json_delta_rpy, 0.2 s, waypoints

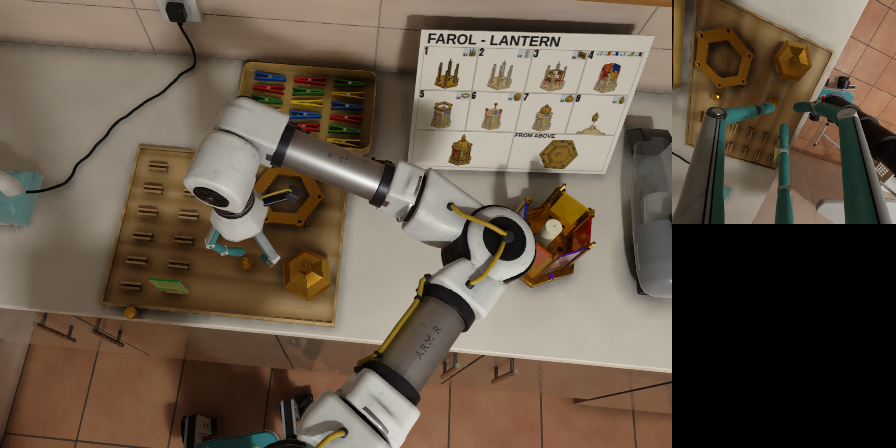R 409 -176 1084, 0 0 -100, -92 40 0, 33, tips 0 -23 200, 20 12 200, -20 12 199. Base. Camera 63 -264 2041, 36 -6 -93, -16 -99 0

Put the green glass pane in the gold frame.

{"arm": {"position": {"x": 0.0, "y": 70.4, "z": -4.8}, "rotation": {"roll": 0.3, "pitch": 0.0, "yaw": 3.0}, "thumb": {"thumb_x": 0.0, "thumb_y": 0.6, "thumb_z": -0.1}, "index": {"index_x": 1.0, "index_y": 0.0, "index_z": 0.0}, "middle": {"middle_x": -0.5, "middle_y": 0.1, "middle_z": 0.0}}, "base": {"forward": 0.0, "left": -0.1, "turn_left": 0.0}}
